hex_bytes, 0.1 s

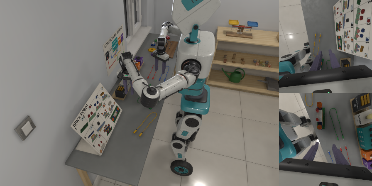R 140 943 1313, 0 100 0, -70 0 71, 60. L -90 848 953, 0 100 0, -96 0 27, 30. Base. Camera 1897, -2 67 74, 100 3 0

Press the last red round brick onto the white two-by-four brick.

done
